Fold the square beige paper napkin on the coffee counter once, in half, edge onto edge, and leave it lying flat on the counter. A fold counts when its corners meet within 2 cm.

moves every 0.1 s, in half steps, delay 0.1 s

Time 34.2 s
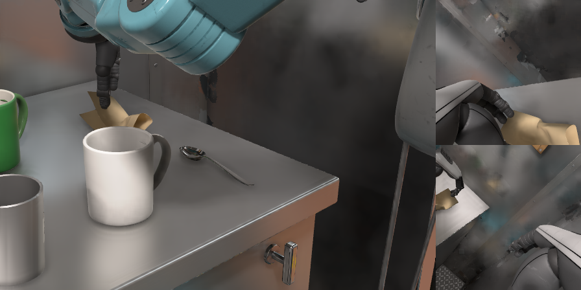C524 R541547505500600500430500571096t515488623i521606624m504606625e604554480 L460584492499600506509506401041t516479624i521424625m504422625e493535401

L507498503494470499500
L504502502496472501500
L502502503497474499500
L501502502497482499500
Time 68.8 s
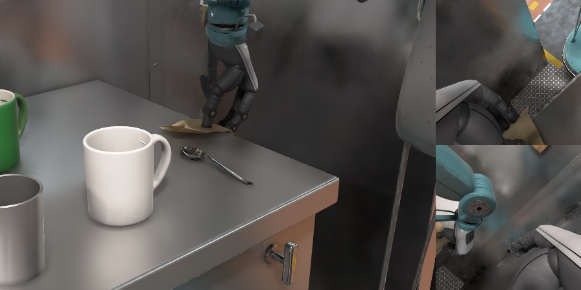C524 R541547505500600500429500571096t515488623i521606624m504606625e604554480 L501600498461589475440455434024t515473624i521434625m504433625e503524429

L496494493527504472500
L496494493526504471500
L494496492526504471500
L493496490529504471500
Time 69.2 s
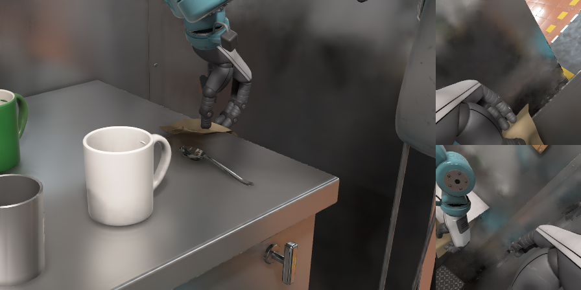C524 R541547505500600500429500571096t515488623i521606624m504606625e604554480 L500599498479598493432480430024t515473624i521434625m504433625e496528418

L493496490529504471500
L493498493527504472500
L493500493526502473500
L494500492524502474500t500498500
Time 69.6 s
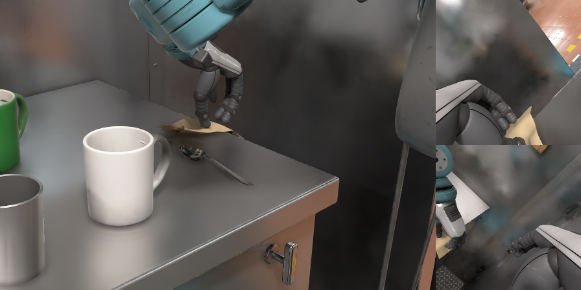C524 R541547505500600500429500571096t515488623i521606624m504606625e604554480 L500597497498599513429508430023t515471624i521434625m504433625e494533410

L496502493515502483500t500499500
hold
Lt500501500
Lt500502500
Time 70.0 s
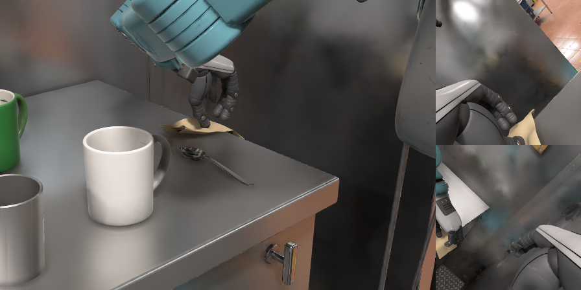C524 R541547505500600500430500571096t515488623i521606624m504606625e604554480 L499597497505598519429517432021t515470624i521434625m504433625e495534408

hold
L495504496499500498500t500503501
L486502490498500497500
L475502481497500495500t500504501
L465502473494500494500t500505501
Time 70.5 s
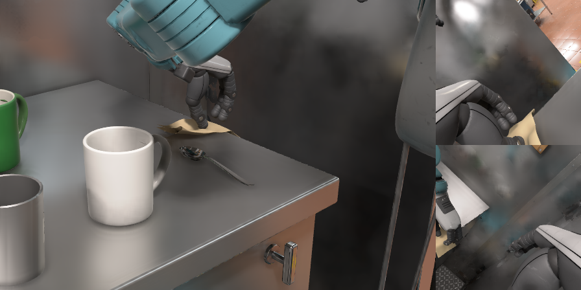C524 R541547505500600500430500571096t515488623i521606624m504606625e604554480 L497597495507598518429517431021t515470624i521434625m504433625e494534407

L460502469493500493500
L460502469493500493500t500505501
L466502474496500493500t500505501
L472502480497500495500t500505501
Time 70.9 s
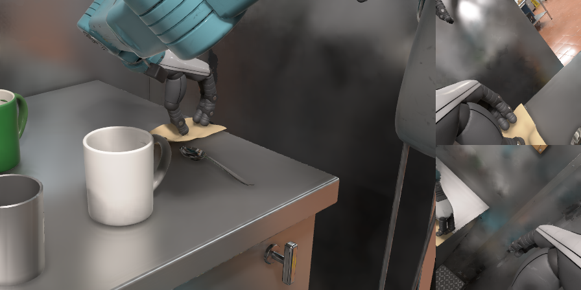C524 R541547505500600500430500571096t515488623i521606624m504606625e604554480 L490597489511598514430517431023t515471624i521434625m504433625e493532407

L484492487t500505501
L493480493497500499500
L493460493497500502500t500502500
L488444489494500506500t500498499e471474474
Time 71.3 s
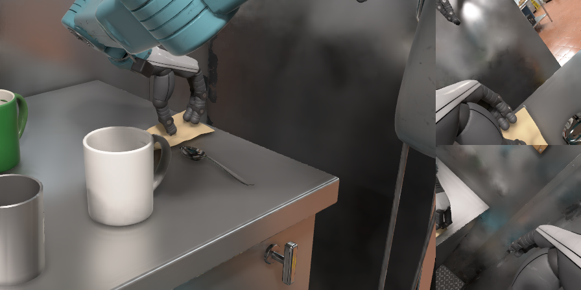C524 R541547505500600500429500571096t515488623i521606624m504606625e604554480 L487592487511599511430516430027t515476625i521434625m504433625e490530405

L476432478491500508500t500497499e462462468
L464428464488500511500
L455436453488500511500
L448448448489500509500
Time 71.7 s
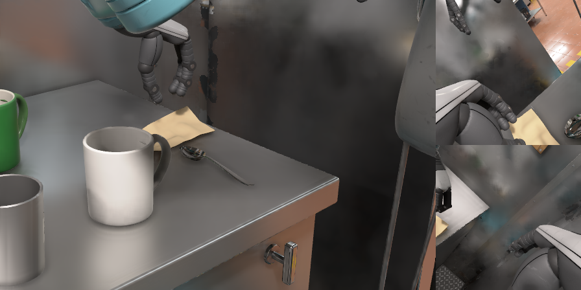C524 R541547505500600500429500571096t515488623i521606624m504606625e604554480 L480578480504600504429506429025t515473624i521434625m504433625e482522397

L451464451493500507500
L460480462495500503500
L478492478
L490496492498500501500
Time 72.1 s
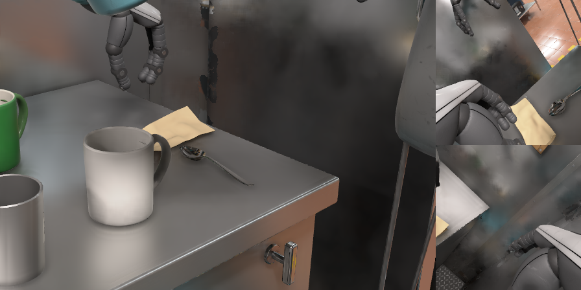C524 R541547505500600500430500571096t515488623i521606624m504606625e604554480 L472573472501600500430501429024t515473624i521434625m504433625e479519392

hold
L501500502
hold
hold
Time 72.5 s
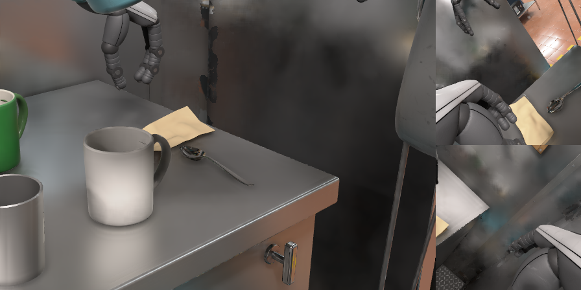C524 R541547505500600500429500571096t515488623i521606624m504606625e604554480 L472573472500600500429500429024t515473624i521434625m504433625e479519392

hold
hold
L501502502
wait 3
L504500502502492499500t500506500i500493500m500494500
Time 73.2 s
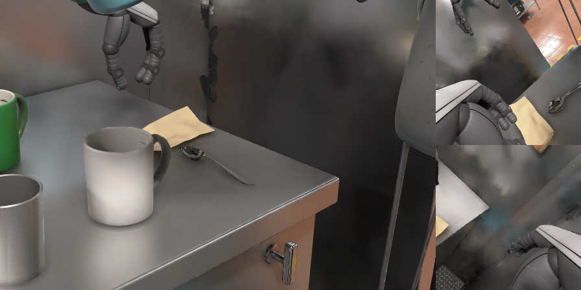C524 R541547505500600500429500571096t515488623i521606624m504606625e604554480 L472573472500600500429500429024t515473624i521434625m504433625e479519392

L507502507503484501500t500512500i500488500m500488500
L512504511504474499500t500516500i500484500m500484500
L516506513506468501500t500515500i500486500m500485500
L517506515506464501500m500491500
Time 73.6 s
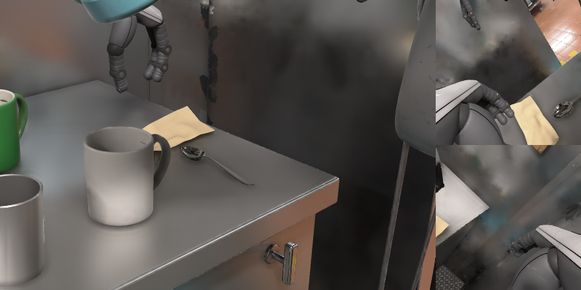C524 R541547505500600500430500571096t515488623i521606624m504606625e604554480 L474574474500600503443502418055t515488624i521418625m504418625e480521388

L520506516507462500500
L518506517507462500500
L518508517507464500500e501504480
L518508517506464498500e503506483
